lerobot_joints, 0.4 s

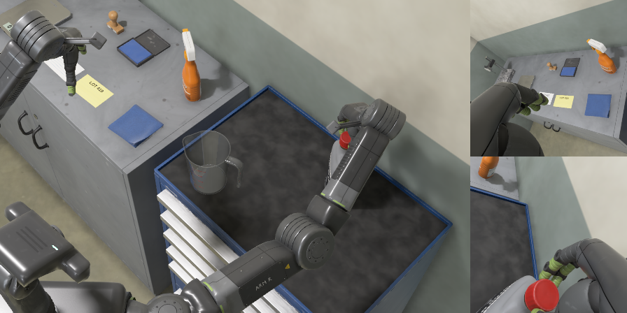R joints 83 56 -23 40 60 -92 -39, 518 -620 242, 1 0 -100, 98 20 0, 31, tips 15 22 124, 24 68 126, 5 68 125, -10 43 56, -22 42 51. L joints 115 -2 -48 55 53 -115 44, 504 -5 480, 0 0 -100, -100 0 0, 96, tips 15 12 123, 21 -106 124, 4 -106 125, -13 -107 122, -28 -104 102. Torso joints 383. Camera -429 -344 1480, 58 0 -81, 1 -100 1
{"right_j1.pos": 82.9, "right_j2.pos": 55.9, "right_j3.pos": -23.1, "right_j4.pos": 40.3, "right_j5.pos": 60.1, "right_j6.pos": -92.4, "right_j7.pos": -38.7, "right_grip.pos": 33, "right_thumb_x.pos": 14.9, "right_thumb_y.pos": 21.8, "right_thumb_z.pos": 124.3, "right_index_x.pos": 23.5, "right_index_y.pos": 68.4, "right_index_z.pos": 125.6, "right_middle_x.pos": 5.5, "right_middle_y.pos": 67.6, "right_middle_z.pos": 124.8, "right_ring_x.pos": -10.1, "right_ring_y.pos": 42.7, "right_ring_z.pos": 55.6, "right_little_x.pos": -22.0, "right_little_y.pos": 41.8, "right_little_z.pos": 50.6, "left_j1.pos": 115.1, "left_j2.pos": -2.1, "left_j3.pos": -47.8, "left_j4.pos": 55.4, "left_j5.pos": 52.8, "left_j6.pos": -115.3, "left_j7.pos": 44.3, "left_grip.pos": 100, "left_thumb_x.pos": 15.0, "left_thumb_y.pos": 12.0, "left_thumb_z.pos": 123.1, "left_index_x.pos": 21.1, "left_index_y.pos": -105.6, "left_index_z.pos": 124.2, "left_middle_x.pos": 4.0, "left_middle_y.pos": -106.2, "left_middle_z.pos": 125.3, "left_ring_x.pos": -12.6, "left_ring_y.pos": -106.9, "left_ring_z.pos": 121.5, "left_little_x.pos": -28.2, "left_little_y.pos": -104.4, "left_little_z.pos": 102.2, "t1.pos": 382.9}

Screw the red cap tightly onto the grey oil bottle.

{"right_j1.pos": 83.8, "right_j2.pos": 55.4, "right_j3.pos": -23.6, "right_j4.pos": 38.9, "right_j5.pos": 59.6, "right_j6.pos": -92.3, "right_j7.pos": -39.4, "right_grip.pos": 17, "right_thumb_x.pos": 16.4, "right_thumb_y.pos": 44.9, "right_thumb_z.pos": 118.3, "right_index_x.pos": 21.8, "right_index_y.pos": 56.6, "right_index_z.pos": 122.5, "right_middle_x.pos": 5.6, "right_middle_y.pos": 58.0, "right_middle_z.pos": 121.3, "right_ring_x.pos": -10.7, "right_ring_y.pos": 42.1, "right_ring_z.pos": 56.0, "right_little_x.pos": -21.5, "right_little_y.pos": 41.4, "right_little_z.pos": 51.3, "left_j1.pos": 115.1, "left_j2.pos": -2.1, "left_j3.pos": -47.8, "left_j4.pos": 55.4, "left_j5.pos": 52.8, "left_j6.pos": -115.3, "left_j7.pos": 44.3, "left_grip.pos": 100, "left_thumb_x.pos": 15.0, "left_thumb_y.pos": 12.0, "left_thumb_z.pos": 123.1, "left_index_x.pos": 21.1, "left_index_y.pos": -105.6, "left_index_z.pos": 124.2, "left_middle_x.pos": 4.0, "left_middle_y.pos": -106.2, "left_middle_z.pos": 125.3, "left_ring_x.pos": -12.6, "left_ring_y.pos": -106.9, "left_ring_z.pos": 121.5, "left_little_x.pos": -28.2, "left_little_y.pos": -104.4, "left_little_z.pos": 102.2, "t1.pos": 382.8}
